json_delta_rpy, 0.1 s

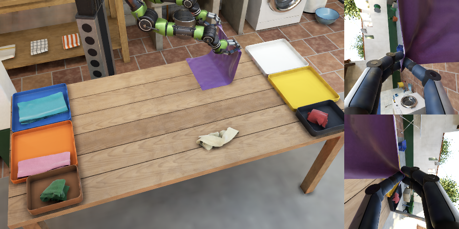R 798 -200 255, 85 41 -33, 30 14 95, 0, tips 0 -5 146, 12 7 147, -12 7 148. L 688 65 251, 94 -8 -33, -33 3 -94, 0, tips 0 8 145, 12 -4 147, -12 -5 147. Base. Camera 588 -1778 1393, -7 67 -74, 99 10 0

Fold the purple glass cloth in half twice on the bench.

{"right": {"position": {"x": 6.5, "y": 2.6, "z": -9.3}, "rotation": {"roll": -0.2, "pitch": 0.5, "yaw": -0.2}}, "left": {"position": {"x": 6.0, "y": 2.8, "z": -8.7}, "rotation": {"roll": 0.3, "pitch": 0.6, "yaw": 0.0}, "thumb": {"thumb_x": 0.0, "thumb_y": -1.1, "thumb_z": -0.9}}}
